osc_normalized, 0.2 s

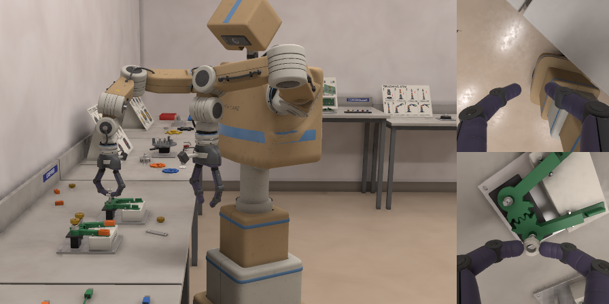R 455 -172 83, 0 0 -100, -50 87 0, 15, tips 0 -18 129, 0 14 130. L 350 341 190, -1 0 -100, 27 -96 0, 27, tips 0 22 146, 0 -22 146. Base. Camera 982 1628 602, -47 -86 -20, -88 47 1

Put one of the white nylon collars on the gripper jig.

[0.003, -0.002, -0.002, -0.048, -0.017, 0.000, 0.99, 0.000, 0.000, 0.000, 0.000, 0.000, 0.000, 0.000, 0.000, 0.000, 0.000, 0.000, 0.000, 0.56, 0.000, 0.000, 0.000, 0.000, 0.000, 0.000, 0.000, 0.000, 0.000]
